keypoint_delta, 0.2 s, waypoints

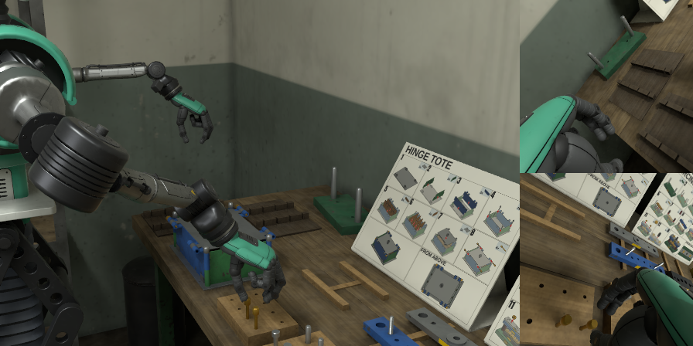R -10 570 1041, 0 100 0, 100 0 8, 27, tips 15 26 124, 23 67 126, 6 68 125, -10 40 66, -22 39 60. L -192 461 1765, 0 100 0, -100 0 0, 31, tips 15 -24 124, 23 -70 125, 6 -70 125, -10 -40 66, -21 -39 60. Base. Camera 664, 0 31 95, 100 0 0

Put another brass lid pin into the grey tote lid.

R501504500504499500495499499t500500500m500501501r500500500l500500500 L500500500504500500495500500t500500500i500500500m500500500r500500500l500500500 B500500500
